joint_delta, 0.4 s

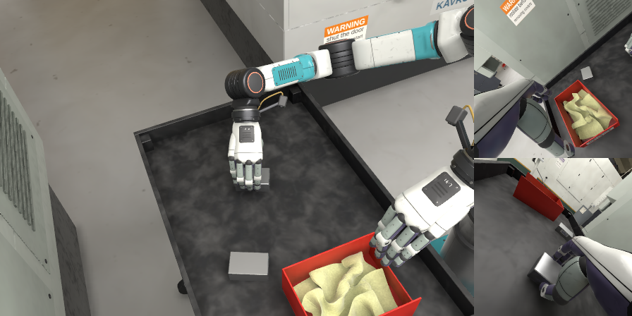R joints 61 42 -38 79 90 -76 -46, 624 -207 866, 5 12 -99, 39 91 13, 44, tips 16 19 122, 20 78 123, 4 78 123, -13 78 119, -28 76 107. L joints 105 51 -67 118 74 -98 63, 512 164 1082, 0 0 -100, -100 0 0, 93, tips 15 10 122, 21 -103 119, 4 -105 123, -13 -106 119, -28 -102 98. Torso joints 303. Camera 854 437 1698, -19 -64 -74, -93 36 -8

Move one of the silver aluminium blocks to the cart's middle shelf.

R502500501500501498501485t503537486i500477496m500484496r500495499l500497500 L500500500499500500499500
